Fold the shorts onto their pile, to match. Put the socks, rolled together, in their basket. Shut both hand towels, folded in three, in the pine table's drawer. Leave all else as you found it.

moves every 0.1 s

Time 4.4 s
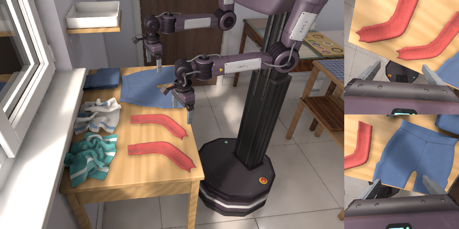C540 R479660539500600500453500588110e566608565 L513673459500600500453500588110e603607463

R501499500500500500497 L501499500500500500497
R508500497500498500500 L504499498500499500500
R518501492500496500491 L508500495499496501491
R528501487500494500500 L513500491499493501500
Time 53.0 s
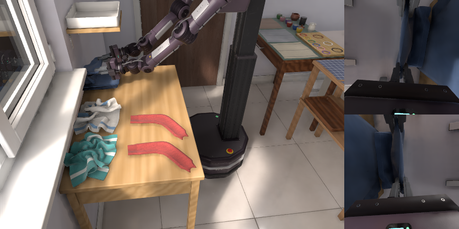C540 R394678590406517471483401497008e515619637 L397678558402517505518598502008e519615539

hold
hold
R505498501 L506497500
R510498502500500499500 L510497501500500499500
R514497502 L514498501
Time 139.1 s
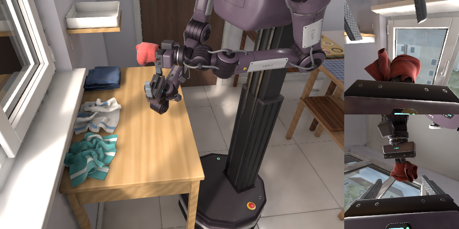C540 R484617455491405470524469592106e531607522 L474597452404504526473497404004e615598447

R500484496500500500503
R500483496
R500484495
R500484495
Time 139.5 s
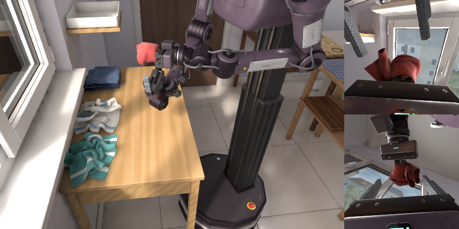C540 R484610453491405470525469592108e534608526 L474597452404504526473497404004e615598447

R500485495
R499485496
R499485496
R500488497
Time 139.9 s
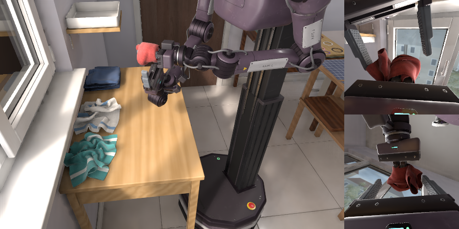C540 R483603451491405470524469592108e535608528 L474597452404504526473497404004e615598447

R501492499
R501495500
R501498500
hold
hold
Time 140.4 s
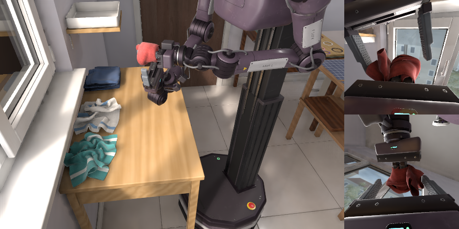C540 R483602451491405470524469592108e535608529 L474597452404504526473497404004e615598447

R502501504499500501500
R503503508498500501500
R503503510497500501500
R503503510495500501497
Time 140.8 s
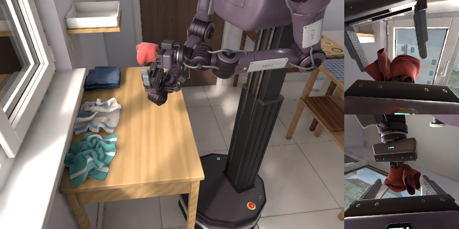C540 R483603454493404473525472593108e536608529 L474597452404504526473497404004e615598447

R502502506495500501500
R501499501495500502488
R500497498495500502500
R500496497495500501483
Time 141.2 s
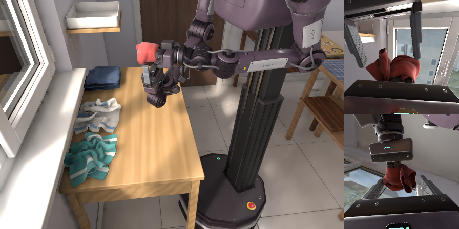C540 R483603455495402480525479595096e535608524 L474597452404504526473497404004e615598447

R500496496495500501500
R500496496495500502490
R500496496496500502489
R500498496498500501490
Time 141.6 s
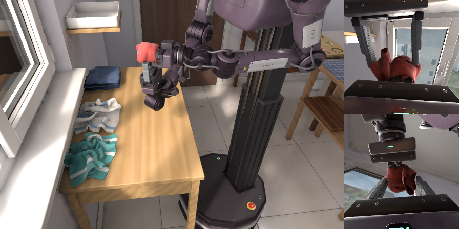C540 R483602453497401487526487596076e533607519 L474597451404504526473497404004e615598447

R500499496499500500490
R500499496499500500490
R500499497500500500490
R500499497500500500490
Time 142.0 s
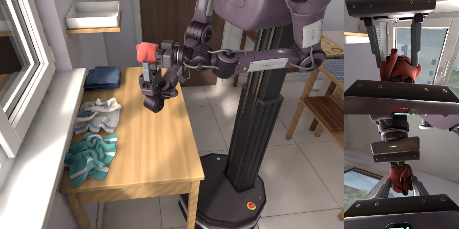C540 R482601451497401488526488596056e532606517 L474597451404504526473497404004e615598447

R500499497500500500490
R500498497500500500490
hold
L501500501500500500500
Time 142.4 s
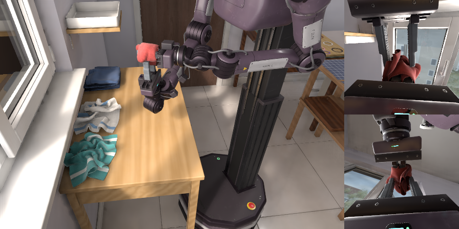C540 R482601450496401488526488596038e531606516 L474597451404504526474497404004e615598447

R501499500500500500490
hold
R501498498 L502500503
R501498498500500500490
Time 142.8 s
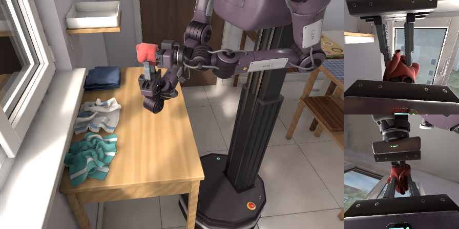C540 R482602450496401489526488596029e531606515 L474597451403504526474497403004e615598447

hold
R500498499
R500498499501500500490
hold
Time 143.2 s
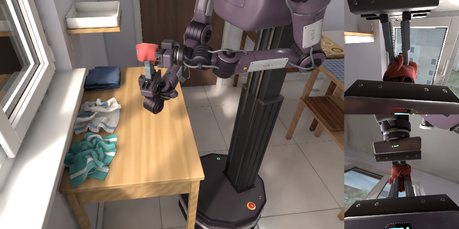C540 R482602450496401488526488596012e531606515 L474597451404503526474497404004e615598447

hold
R501498499500499500494
hold
hold
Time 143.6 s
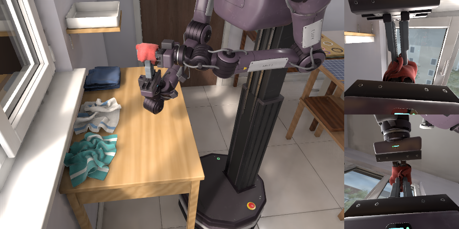C540 R482602450496401488525488596007e531606515 L474597451403504526474497404004e615598447

hold
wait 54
R501499499 L502502502500500499509
L501501503
R501499500 L501501503500500500514
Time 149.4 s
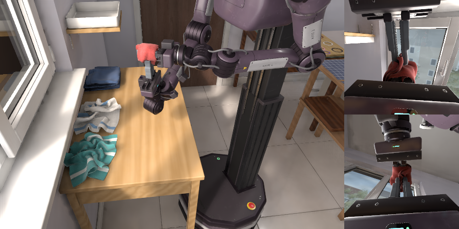C540 R482602450496401489525488596007e531606515 L474597451403504526474497403006e615598447

L502501502500500500504
R501500500 L502500502
hold
hold
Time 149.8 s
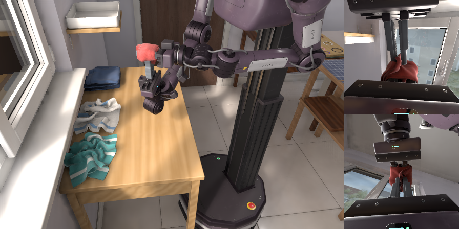C540 R482602450496401489525488596007e531606515 L474597451403504526474496403006e615598447

hold
L501500502500501500503
hold
hold
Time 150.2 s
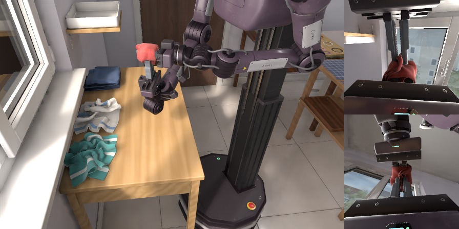C540 R482602450496401489525488596007e531606514 L474597451404504526474496404007e615598447

hold
L504500501
R501499500 L507499501
L509499500
L511500499
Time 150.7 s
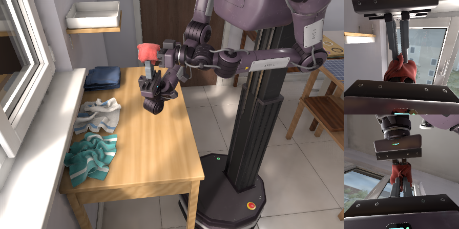C540 R482602450497401489525488596007e531606514 L475597451404504526474496404006e617597447

L510500499
L509500499
L507500500
hold
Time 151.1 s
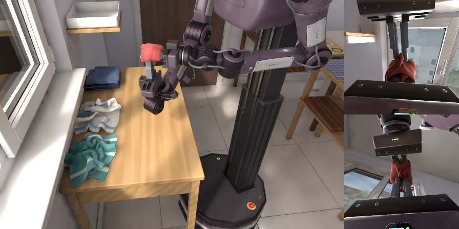C540 R483602449497401489525488596007e531606514 L478597450404504526474496404006e619596447

hold
hold
L504500501498500500500
L505500500496500500500
L506500500494501499500
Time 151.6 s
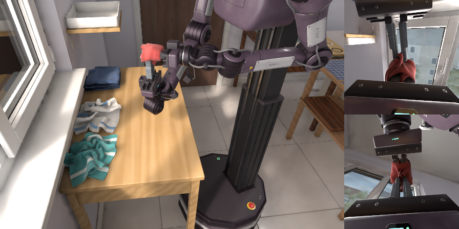C540 R483602449497401489525488596007e530606514 L478597450404505526474492404006e620596446

R499498501 L506500500492501499500
L506500499491501499500
L507500499491501499500
R498498501 L507501500491501499500
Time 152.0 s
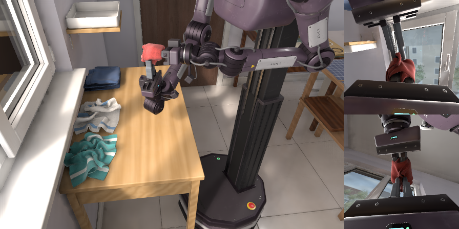C540 R483602449497401488525488596007e531606515 L479597450404509526472480406006e621596445

L506501500491501499500
R498498502 L506501499491501498500
R498497502 L507501499491501498500
L507501499493500499500
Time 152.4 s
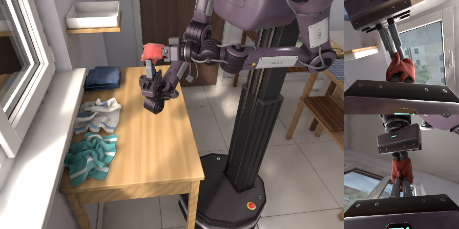C540 R483602449497401488525488596006e531606515 L480596450404513526471469409006e621596443

L506502500495500499500
R498498501500501499500
hold
hold
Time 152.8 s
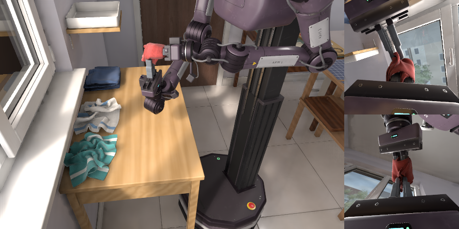C540 R483602449497401488525488596006e531606515 L480596450404513526471467410006e622595443

L501502500
L498502501500500500497
R498499502 L495503503501500502500
L493503503502500502500
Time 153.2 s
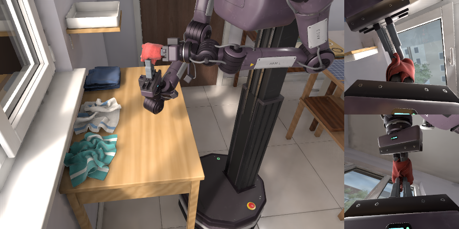C540 R482602449497401488526487596006e531606515 L478597451404511526472468410004e620596444

R501499502 L492502503502500502500
R503499501 L492502502501500502500
R503499501 L494502502501500503500
R503499501501500500515 L496501501500500503500
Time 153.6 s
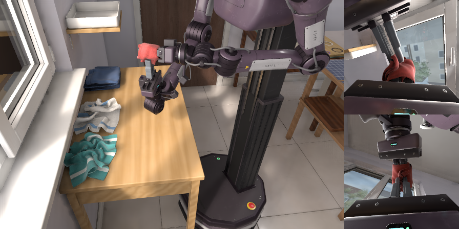C540 R482602450496401488526487596006e531606515 L475597451404506526473469409004e617598444

R504500503503500500500 L497501501497500502500
R504501504504500500530 L498501501495500502500
R504501505504500499500 L499501501495500502500
R503502506504500499528 L500500500495500502500
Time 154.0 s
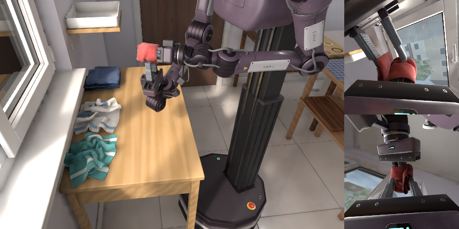C540 R484603451495402482525482595043e533607519 L474597452404505526474462411004e616598443

R503503507504500499500 L500499500495500502500
R503505506504500499516 L500500500495500502500
R503505505504500499500 L501500500495500502500
R503505504505500499500 L501499500494500503500
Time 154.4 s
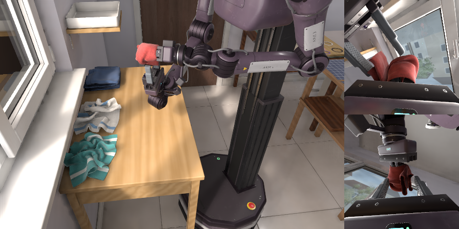C540 R484605454493403476525475594066e535608524 L474597451404505526475455414004e616599442

R504506504506500499500 L501499500491500503500
R504506504506500498500 L501500500489500503500
R504506504507500498500 L502499501488501503500
R504507503507500498503 L502499501488501504500
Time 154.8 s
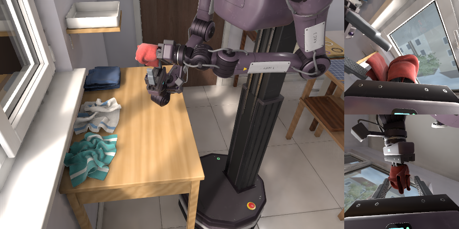C540 R486608455491406466524465590066e537608531 L474597451404504526477440423004e616599440

R504509503507500498500 L501499500488500504500
R505510503507500498505 L501500500488500503500
R504510503507500498500 L501499500488500503500
R504510504507500498500 L501499500488500504500
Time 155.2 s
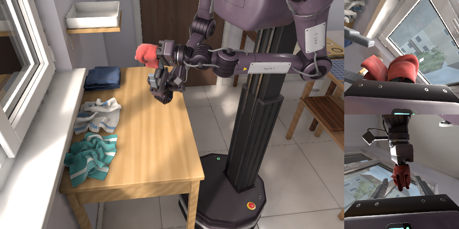C540 R487613456488411456523454586071e538608537 L474597451403504525480426436004e617600437

R504507502506500499500 L501500500490501503500
R503504501504500499500 L501500501494501502500
R502502500 L501499500497500501500
hold
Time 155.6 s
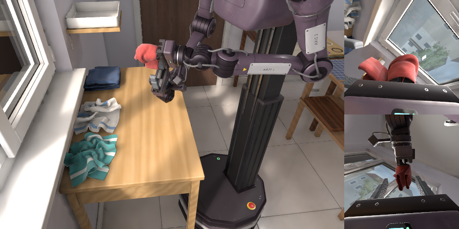C540 R488615457486413452522450584071e539607540 L474597451403504526481420442004e617600436

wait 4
L501500501
R501500501
hold
hold
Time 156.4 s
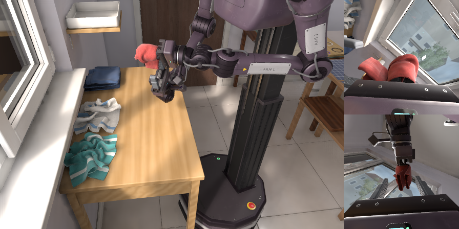C540 R488615457486413452522450584071e539607540 L474597452403504525481420442004e617600436

R501499500
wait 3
R500496501501500500503
R498491501501500500497
R497488501501500500500
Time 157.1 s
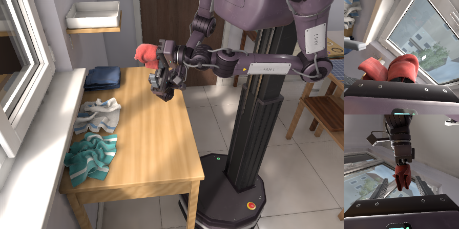C540 R487613457486414451522449583074e539607542 L474597452403504525481420442004e617600436

R497487501501500500492
R497488502501500500500
R498490502502500500492
R500493501
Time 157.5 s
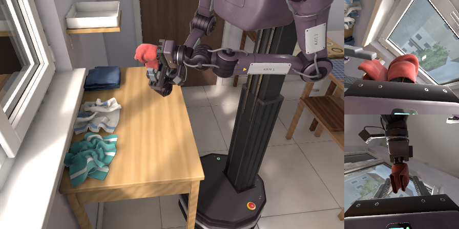C540 R485608458486415449522447582058e539606546 L474597452403504525481420442004e617600436

R501495501501500500487
R501496501500500500500
R501498500500500500487
R501498500
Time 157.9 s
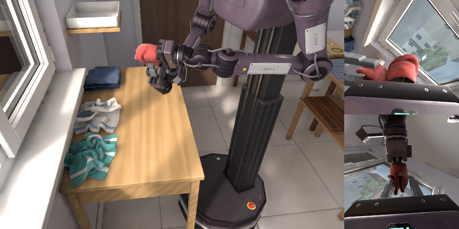C540 R485607458486415449522447582032e540606547 L474597452403504525481420442004e617600436

R501498500500500500487
R501498500
hold
hold
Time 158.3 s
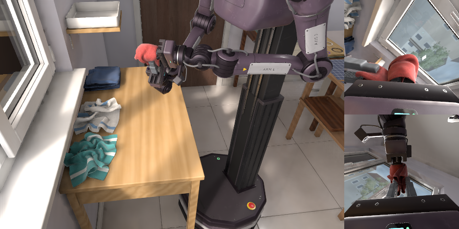C540 R485606458486415449522447582019e540606547 L474597452403504525481420442004e617600436

R501499500500500500489
hold
hold
R502499500500500500497
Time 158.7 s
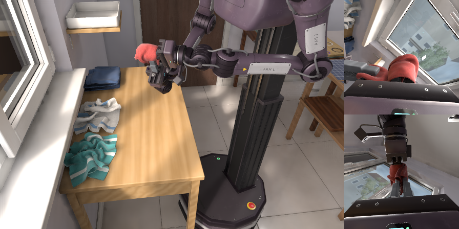C540 R485606458486415449522447582007e540606547 L474597452403504525481420442004e617600436

hold
R501499500500500500504
R501500500500500500495
hold
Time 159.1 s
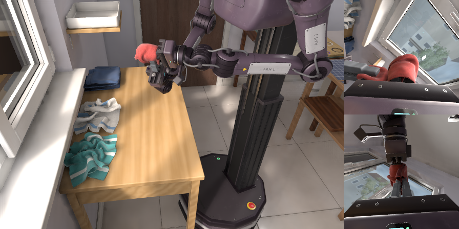C540 R485606458486415449522447582007e540606547 L474597452403504525481420442004e617600436

R501499500
hold
hold
hold
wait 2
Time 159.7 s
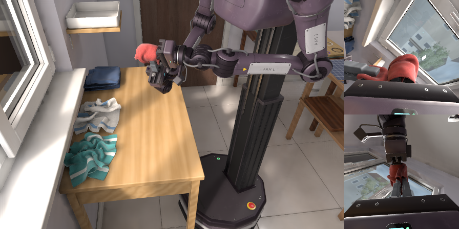C540 R485606458486415449522447582004e540606547 L474597452403504525481420442004e617600436

R503500504504500499500 L501502500495500501500
R504501508509500498500 L501506500490500503500
R505503512512500497500 L501508501486501504500
R505503514514500496500 L502510501484501505500
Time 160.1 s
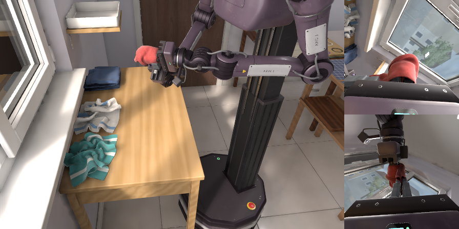C540 R486607462483424437520435573004e541603556 L474600452403504526485411456004e617600434

R505503513516500495500 L502511500483501505500
R505502511516500496500 L501511500482500505500
R505501510516500496500e505479533 L501510500482500505500
R504500509515500496500 L502511500483501505500
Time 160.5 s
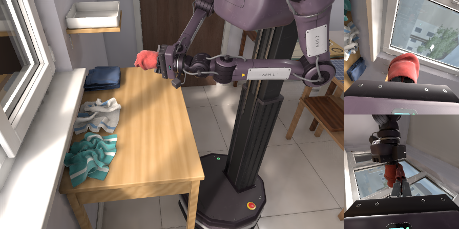C540 R488608467478443421515418555004e543594573 L474605452403504525491402482004e617601430

R504498509513500496500 L503512500483501505500
R504497509513500497500 L503512499483501505500
R504497509513500497500 L503512499482501505500
R504497508512500496500 L502512500482500505500
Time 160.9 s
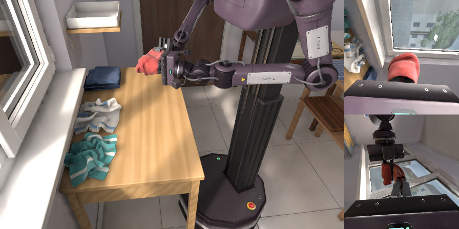C540 R489607471476461411510408537004e543583584 L474611452403504526499400509004e617601425

R503496507512500496500 L502511500483500505500
R503496505512500497500 L502511500483501505500e497501488
R503496502512500497500 L502511499483501504500e497501487
R502496501512500497500 L503511499483501504500
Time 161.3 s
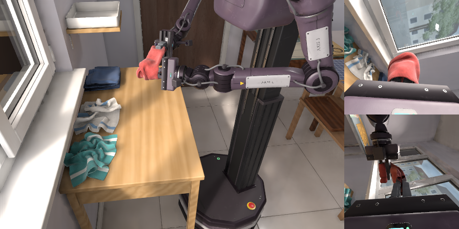C540 R489605473474480406505402520004e541572593 L475616452403504526506406535004e616602420

R501496499510500498500 L503510499482501504500
R501497498508500498500 L502511500482501503500
R500497496508500498500 L502511500482501503500
R499496495508500498500 L502510500482502503500
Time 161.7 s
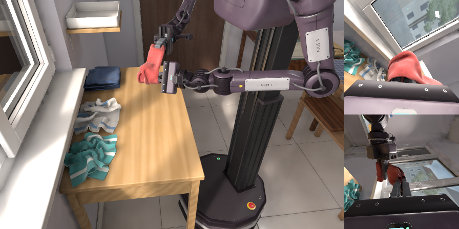C540 R489604472474493404502400507004e537565596 L475622452404506526511420559004e615602417

R499496495508500498500 L502511500482502503500
R498496494508500498500 L502511500483502503500
R498496494508500498500 L502510500482501503500
R498496494508500498500 L502510500482501503500
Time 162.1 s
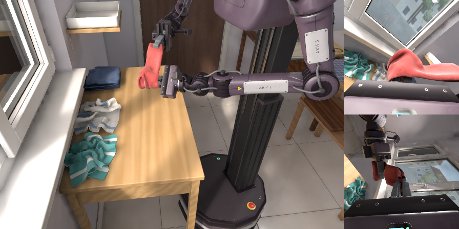C540 R487603470474506404499400495004e533561598 L475627453404510526515440579004e613602413

R498496494508500498500 L502510500482502503500
R498497493508500498500 L502510500482502503500
R498498493508500498500 L502510500482501503500
R498498494508500498500 L502510499483501503500
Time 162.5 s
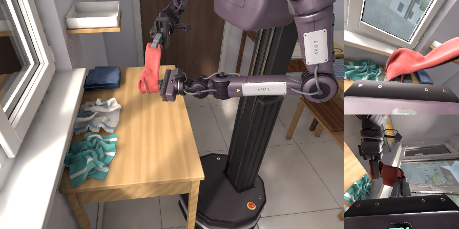C540 R486602467474518405495402483004e529558598 L475631453404513525519465591004e611602411

R498498495506500498500 L503509500483503503500
R498500495505500498500 L503509500482504502500
R497500494504500499500 L502509500482504502500
R497500493504500499500 L502509499483504502500
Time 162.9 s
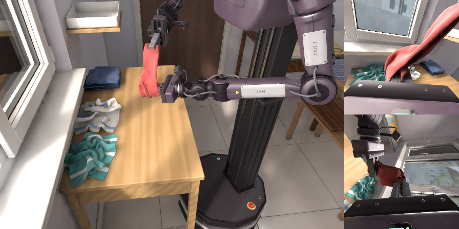C540 R484602465475525407493403476004e527559597 L476636453405517527526491596004e609602407

R497501493504500499500 L502509499483504502500
R497501494504500499500 L502510499482504502500
R496501494504500499500 L502509500482504502500
R496501494504500499500 L502508500483504502500
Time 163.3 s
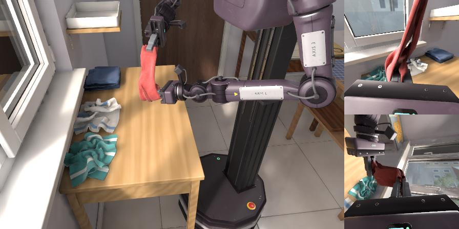C540 R482602462475531408492405470004e525563595 L476640453406522527531518593004e607602403

R496501493504500499500 L503508500483504502500
R497502493504500499500 L503508499483505503500
R497502494504500499500 L502508499483505502500
R496502494504500499500 L502508500482504502500
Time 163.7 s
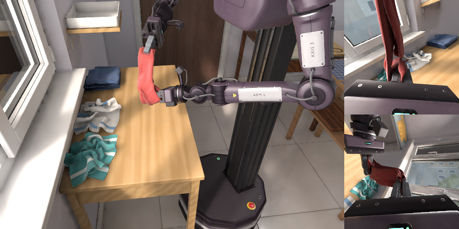C540 R479603459476536410490407465004e523567593 L477644453408526528537542583004e605601400

R496502494504500499500 L501507500482504502500
R497501495504500499500 L502507500483504502500
R497501495504500499500 L502507500483504503500
R498502496504500499500 L502508500482504503500
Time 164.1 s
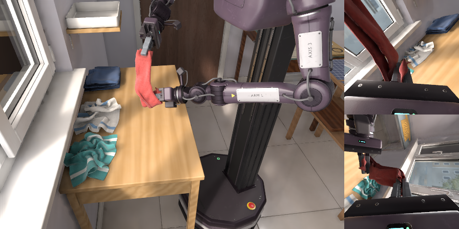C540 R477605457476542412489409459004e521571589 L477647453408530526539564566004e603601399

R498502496503500499500 L502508500482505502500
R497502497503500500500 L502507500483506502500
R498502497503500500500 L502506500484507503500
R499502496502500499500 L502507500484507503500
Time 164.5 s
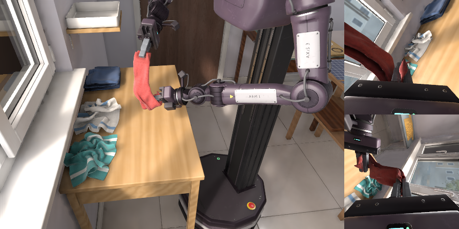C540 R476606456477546414488411456004e519574587 L477651453410534526542580543004e600601396

R499502496502500499500 L502507500484507502500
R499502497502500500500 L502507499483507502500
R499502497502500500500 L502506500483507503500
R498502497502500499500 L502506500484507503500
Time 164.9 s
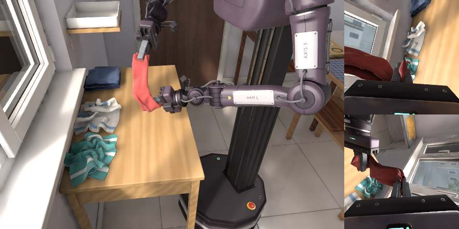C540 R475607454477548416487412453004e517576585 L478654453411538526542589516004e597601394

R498502498502500499500 L502506500484507503500
R499503498502500500500 L502506499483507503500
R499503498502500500500 L502506499483507502500
R499502498502500500500 L502505500484507502500
